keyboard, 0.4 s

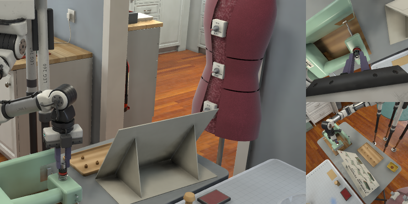R -231 735 1291, -1 100 0, 90 1 43, 17. Base. Camera 901, 3 37 93, 100 -7 0

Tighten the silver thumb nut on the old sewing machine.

> e34 x3
